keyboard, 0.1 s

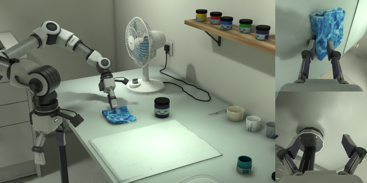R -250 567 953, -1 100 0, -33 -1 -94, 96. L -128 773 1736, 23 75 -62, 26 -66 -70, 29. Camera 806, -1 37 93, 100 2 0

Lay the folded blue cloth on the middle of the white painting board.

L> r10 s1 i1 q1 j1 z5
